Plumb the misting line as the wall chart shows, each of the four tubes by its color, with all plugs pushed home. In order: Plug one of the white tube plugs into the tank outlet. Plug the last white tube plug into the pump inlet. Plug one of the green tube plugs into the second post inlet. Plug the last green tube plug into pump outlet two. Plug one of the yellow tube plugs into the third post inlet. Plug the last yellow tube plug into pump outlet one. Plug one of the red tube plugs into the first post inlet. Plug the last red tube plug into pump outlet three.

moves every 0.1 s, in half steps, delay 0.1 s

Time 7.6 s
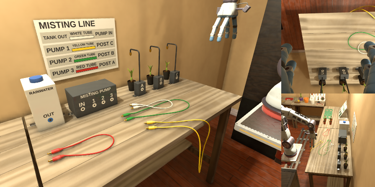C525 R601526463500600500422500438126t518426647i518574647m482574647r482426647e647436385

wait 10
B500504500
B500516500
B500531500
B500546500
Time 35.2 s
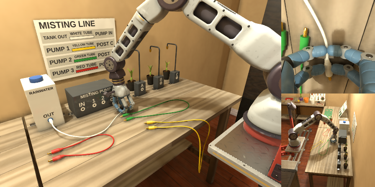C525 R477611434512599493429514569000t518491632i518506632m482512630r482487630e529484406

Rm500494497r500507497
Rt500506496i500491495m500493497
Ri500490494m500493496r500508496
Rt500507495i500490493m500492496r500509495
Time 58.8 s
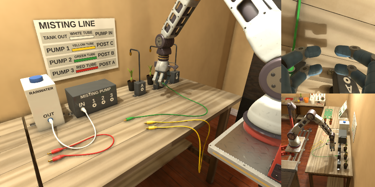C525 R527593474497600502448500415021t518481631i518518630m482518630r482481631e568462422

R425502386500442500500
R423504386498442500500
R424502388498442500500
R424500388498440500500
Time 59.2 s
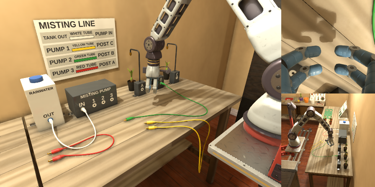C525 R511593451497600501487500401021t518481631i518518630m482518630r482481631e560459410

R426500388500440500500
R424504388498442500500
R431514395498446500500
R442528409498450500500
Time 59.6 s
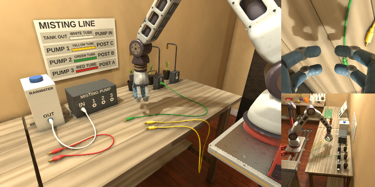C525 R496594428497600499529500404021t518481631i518518630m482518630r482481631e552459399

R464538438500464500500
R484542470498482502500
R497530493498494502500
R500514500
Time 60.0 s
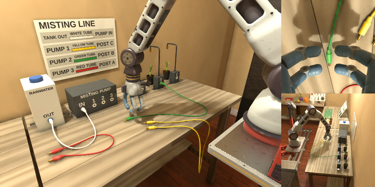C525 R489601417497600498549500413021t518481631i518518630m482518630r482481631e544463394

hold
R500500500500500500500
R500500500
R500508498
R500520498
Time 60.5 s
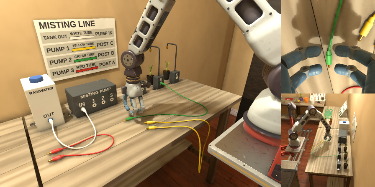C525 R489602417497600498549500413021t518481631i518518630m482518630r482481631e543464394

R500534498
R500540498500498500500
R498538498
R498526498
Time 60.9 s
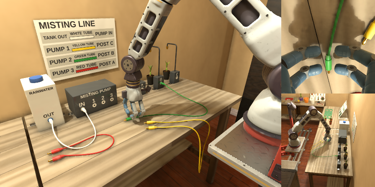C525 R489608417497600498550500413021t518481631i518518630m482518630r482481631e539467395

R500514500
R500504500
hold
hold
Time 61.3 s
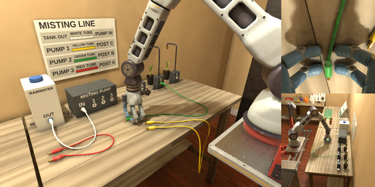C525 R489612416497600498550500414021t518481631i518518630m482518630r482481631e537469396

hold
hold
hold
R498500498
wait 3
Rt500502500i500498500m500498500r500503500
Rt500505500i500495500m500495500r500505500
Rr500505500
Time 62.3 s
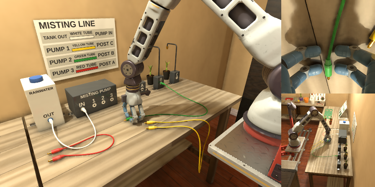C525 R489612416497600498550500414020t518482631i518518630m482518630r482482631e537470396

Rt500504500i500495500m500495500r500505500
Rt500503500i500495500m500495500r500505500
Rt500503500i500495500m500495500r500505500
Rt500503500i500495500m500501500r500499500
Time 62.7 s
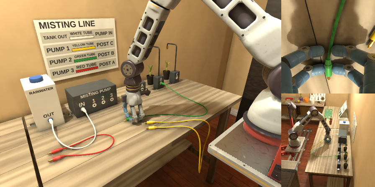C525 R489612416497600498550500414009t518487631i518512630m482513631r482487631e537470396

Rt500504500i500495500m500501499r500499499
Rt500504500i500495500m500501499
Rt500504500i500495500
Rt500505499i500494499
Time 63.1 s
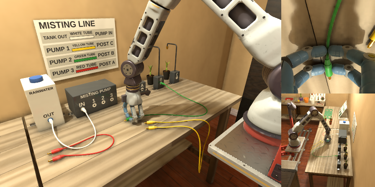C525 R489612416497600498550500413001t519491631i518508631m482514631r482486631e537470396

Rt500505499i500493499
Rt500503497i500494496m500496498r500504498
Rt500512490i500482486m500483490r500517490
Rt500519483i500472475m500474481r500526481
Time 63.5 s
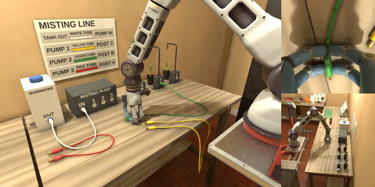C525 R489612416497600498550500414000t519492633i518507633m482514630r482487630e537469396

Rt500522481i500469471m500471477r500529477
hold
Rt500521482i500469472m500472478
hold
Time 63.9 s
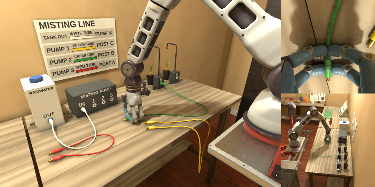C525 R489612416497600498550500414000t519492631i518506631m482511629r482487630e537470396

hold
R502498500
R502492500
R502480500
R500466500500504500500
R494450501500524500500
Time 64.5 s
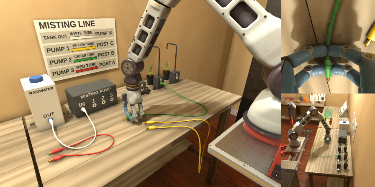C525 R489609416497600498550500413000t519492631i518506631m482511629r482487630e538468396

R488442502500544500500
R476442504500560500500
R465450507500568500500
R453462509500572500500
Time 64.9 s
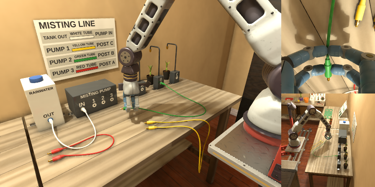C525 R485598417496600500519500402000t519492631i518506631m482511629r482487630e543463393

R445474510500572500500
R439490512500572500500
R437504512500572500500
R438514516500572500500
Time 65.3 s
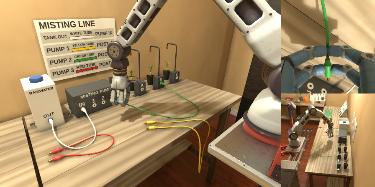C525 R474593419497600502469500405000t519492631i518506631m482511629r482487630e541465392

R443522521500572500500
R452530527500564500500r500530477
R461538530500554500500
R471536530500532502500
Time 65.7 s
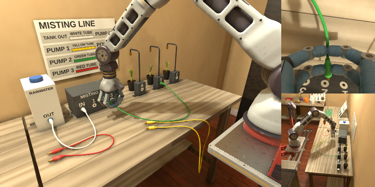C525 R463598424498600503428501430000t519492631i518506631m482511630r482488630e532474394

R480530524500512502500
R490518514500502502500
hold
hold
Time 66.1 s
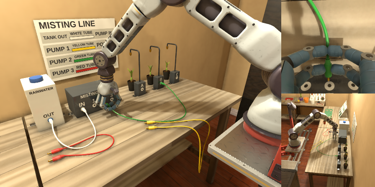C525 R460604428498600503422500438000t519492632i518506631m482511630r482488630e528481398

hold
R493498505
R486498513
R485500517
R487500517
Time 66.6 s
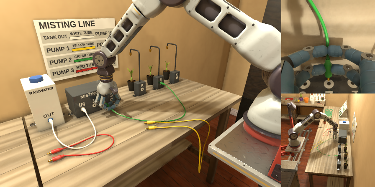C525 R458603429498600503422500438000t519492632i518506631m482511630r482488630e528482398

R488498514
R492496510
hold
hold
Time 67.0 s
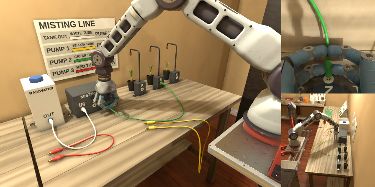C525 R456603432498600503422500438000t519492631i518506631m482511630r482488630e527484400

Rt500522482m500471477r500530476
hold
R497496505m500471476
R494496509t500522481i500469472
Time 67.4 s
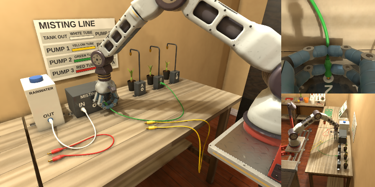C525 R456603432498600503422500438000t519493632i518506631m482511630r482488631e527484400

R490496514r500530475
R488498514
R487496517
R487496515
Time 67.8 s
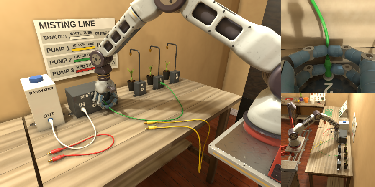C525 R455603433498600503422500437000t519493632i518506631m482511630r482488630e526485400

hold
R495496505
R498496502
hold
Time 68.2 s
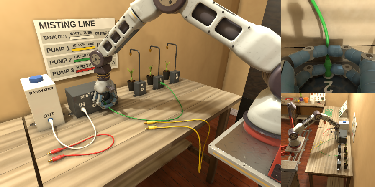C525 R454603434498600503422500438000t519493632i518506631m482511630r482488630e526486401

R498496502
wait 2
R500496500
R502496498
hold
R502496498
hold
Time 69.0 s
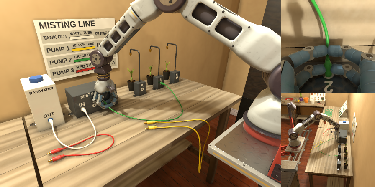C525 R455603434498600503422500438000t519493632i518506631m482511630r482488631e526485401

hold
R500500500
hold
hold
hold
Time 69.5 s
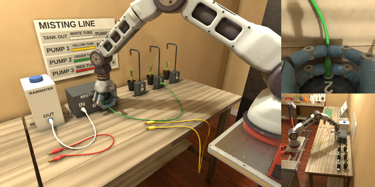C525 R454603434498600503422500438000t519493632i518506631m482511630r482488630e526486401

R500498500500500500500t500520482i500471474m500473477r500528477
Rt500509490i500484486m500484487r500517487
Rt500493497i500506497m500503497r500499497
Rt500484500i500517499m500513500r500489500
Rt500483502i500520501m500514501r500487501
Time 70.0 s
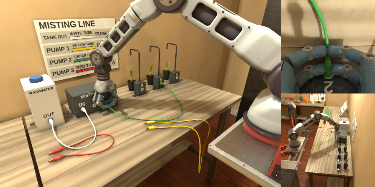C525 R455603434498600502422500438000t519491630i518507630m482511629r482488630e526486401

Rt500488502i500515502m500512502r500488502
Rt500497500i500506501m500504501r500495501
Ri500501500r500499500
Ri500499500r500501500
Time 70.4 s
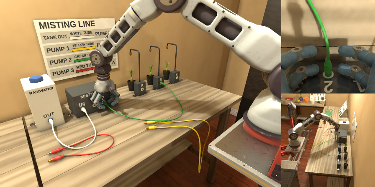C525 R454603434498600503422500438034t519475631i518525631m482525631r482475631e526485401

hold
R502500498
R501498496
R503496493
R503496495
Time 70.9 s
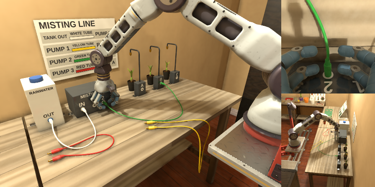C525 R455603433498600503422500438032t519476631i518524631m482524631r482476631e526485400

R508500490500498500500
R517510483500496500500
R525516473500488500500
R536522465500478500500
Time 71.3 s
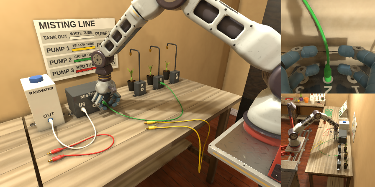C525 R457604430498600503423500436032t519476631i518524631m482524631r482476631e527483399

R544522461500468500500
R552522462500464500500
R556520465500462500500
R561516470500462500500
